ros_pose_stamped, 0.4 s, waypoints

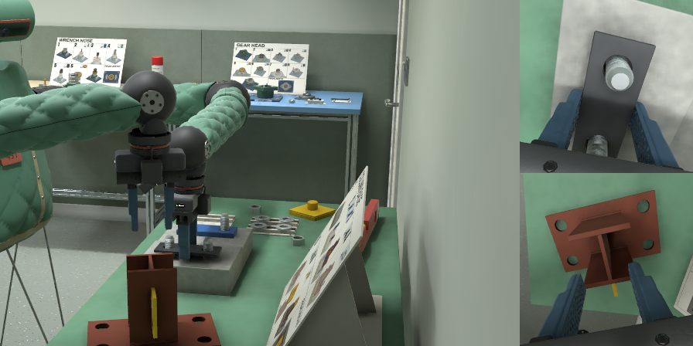R 745 -502 209, 0 0 -100, 88 48 0, 44. L 708 -254 74, 0 0 -100, -14 99 0, 47. Camera 1267 -1611 602, -28 93 -24, 96 29 2
right_pose: {position: {x: 0.7451, y: -0.5019, z: 0.2091}, orientation: {x: -0.509, y: -0.861, z: -0.001, w: 0.001}}
right_gripper: {position: 0.0443}
left_pose: {position: {x: 0.7081, y: -0.2540, z: 0.0743}, orientation: {x: -0.071, y: 0.997, z: 0.000, w: 0.000}}
left_gripper: {position: 0.0475}

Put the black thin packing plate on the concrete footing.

left_pose: {position: {x: 0.7088, y: -0.2546, z: 0.0709}, orientation: {x: -0.071, y: 0.997, z: 0.000, w: 0.000}}
left_gripper: {position: 0.0375}
